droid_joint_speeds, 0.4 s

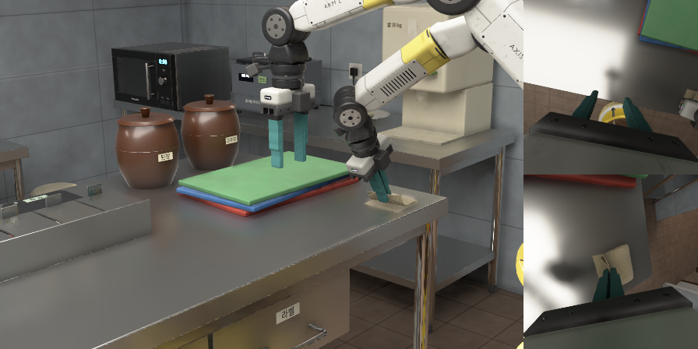R joints -30 58 -14 73 -26 67 35, 677 -42 887, 0 -50 -87, 0 -87 50, 3. L joints 5 35 -7 73 -5 70 -9, 679 282 1041, 0 0 -100, 0 -100 0, 56. Camera -313 1351 1415, 68 -68 -27, -71 -70 -2

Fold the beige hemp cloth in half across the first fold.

[-0.01, -0.03, 0.00, -0.02, 0.00, 0.05, -0.02, 0.67, 0.00, 0.00, 0.00, 0.00, 0.00, 0.00, 0.00, 0.49]
